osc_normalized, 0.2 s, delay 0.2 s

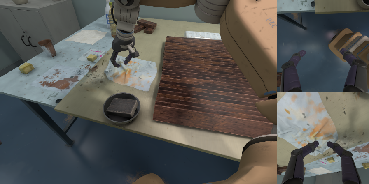R 577 -208 866, 32 3 -95, -8 100 0, 22, tips 0 -20 146, 0 19 147. L 388 212 929, 14 -15 -98, -71 -71 0, 100, tips 0 58 146, 0 -58 147. Camera 118 -39 1178, 61 -34 -72, -48 -88 0

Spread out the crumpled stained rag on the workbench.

[0.120, 0.159, -0.036, 0.002, -0.064, -0.004, 0.65, 0.000, 0.000, 0.000, 0.000, 0.000, 0.000, 0.001, 0.002, -0.001, 0.000, 0.000, 0.000, -0.58, 0.000, 0.000, 0.000, 0.000, 0.000, 0.000]
